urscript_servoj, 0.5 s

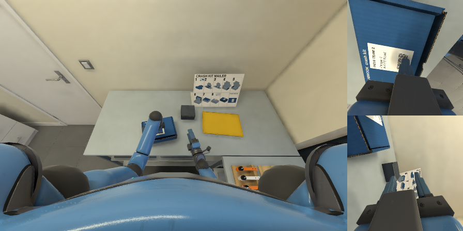R joints -22 -30 99 25 18 -114, 420 -112 161, 97 24 -7, 7 2 100, 50. L joints -16 5 94 -1 -99 -61, 459 106 94, 2 0 -100, -98 -22 -2, 0. Torso joints 843. Base. Head 0 58. Camera 97 0 904, 53 0 -85, 0 -100 0
servoj([-0.3791, -0.5248, 1.7337, 0.4370, 0.3154, -1.9836]) # right
rq_move(118) # right
servoj([-0.2857, 0.0957, 1.6470, -0.0102, -1.7216, -1.0692]) # left
rq_move(255) # left
set_torso([0.843])
set_base([0.000, 0.000, 0.0000])
set_head([0.0001, 1.0125])

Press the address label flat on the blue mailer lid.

servoj([-0.3744, -0.5201, 1.7304, 0.4273, 0.3105, -1.9744]) # right
servoj([-0.2835, 0.1009, 1.6057, -0.0083, -1.6882, -1.0704]) # left
rq_move(254) # left
set_base([0.000, 0.000, 0.0001])
